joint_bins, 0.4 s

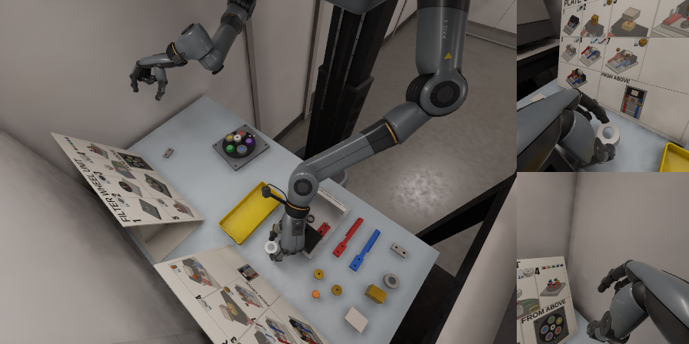R joints 12 25 -34 101 -33 -76 108, 619 -221 1157, 57 1 -82, 49 -80 33, 31, tips 17 14 124, 26 79 125, 6 44 75, -13 40 67. L joints 14 40 -45 73 -4 -46 127, 604 347 939, 36 -25 -90, -48 -88 5, 18, tips 15 -22 123, 26 -69 125, 6 -44 67, -13 -40 59. Torso joints 932. Camera 718 485 1643, -29 -44 -85, -77 64 -6

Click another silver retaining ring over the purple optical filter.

128 128 128 127 128 128 128 83 128 128 128 128 128 128 128 128 128 128 128 128 110 129 127 187 115 80 134 8 128 127 128 128 129 127 128 128 126 128 127 127 128
